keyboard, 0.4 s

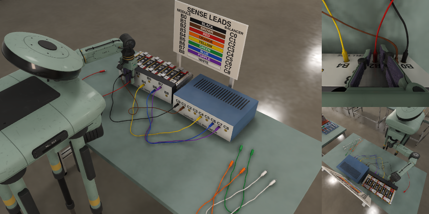R -173 1082 1446, 0 100 0, -80 0 60, 22. Base. Camera 1138, 0 67 75, 100 0 0

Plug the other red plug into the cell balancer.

> a3 r43 w2 x1
